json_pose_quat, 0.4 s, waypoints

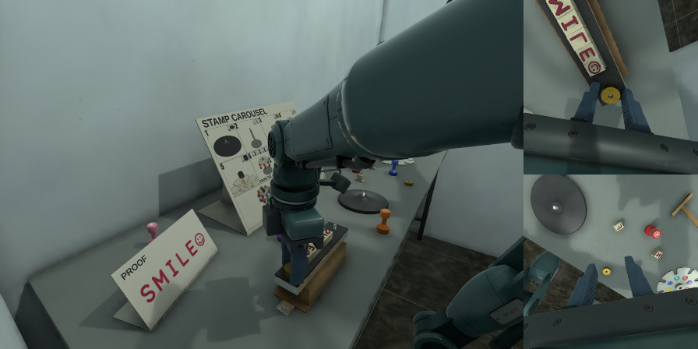R 341 -372 200, 0 0 -100, 56 -83 0, 40. L 460 196 72, 0 0 -100, -57 82 0, 33. Base. Camera 373 534 374, 35 -86 -37, -93 -37 -2
{"right": {"position": [0.341, -0.372, 0.200], "rotation": [0.000, -0.957, -0.291, 0.001], "gripper": 0.040}, "left": {"position": [0.460, 0.196, 0.072], "rotation": [0.000, -0.296, 0.955, -0.002], "gripper": 0.033}, "base": [0.000, 0.000, 0.000]}

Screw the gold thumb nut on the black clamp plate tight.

{"left": {"rotation": [0.001, -0.436, 0.900, -0.002], "gripper": 0.011}}
